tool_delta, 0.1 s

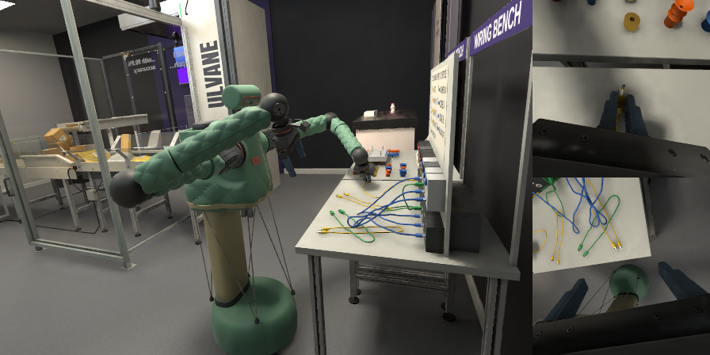R 85 211 1001, 30 93 24, -38 34 -86, 110. L 557 507 1729, 35 82 46, 80 0 -60, 12. Base. Camera 1374, -2 24 97, 100 10 0

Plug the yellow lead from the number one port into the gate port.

R500500500 L505501492500500500488 B500500500
